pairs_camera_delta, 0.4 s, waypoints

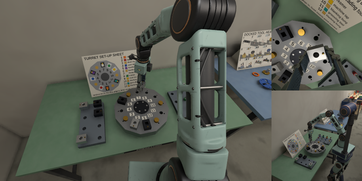R 36 -40 794, -1 66 75, 41 -69 60, 52. Base. Camera 724, 0 -65 -76

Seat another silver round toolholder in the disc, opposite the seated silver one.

position x=+38 y=+3 z=+27 rotation rx=+0.2 ry=-3.4 rz=-4.3 grip=-12 | base forward=-1 left=+0 turn_left=+0.0
